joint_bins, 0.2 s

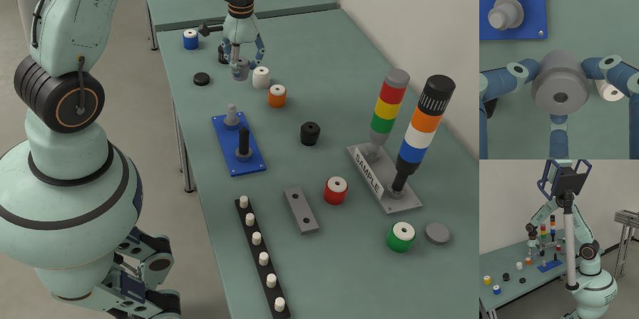R joints -31 19 113 -6 42 -25, 370 228 147, 0 1 -100, 50 87 1, 42, tips 0 -28 145, 26 16 146, -26 14 146. Torso joints 282. Base. Camera 134 -693 804, 17 66 -73, 97 -24 1

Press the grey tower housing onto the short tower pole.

138 113 153 129 118 119 49 128 128 128 128 128 128 128 128 128 128 128 128 128
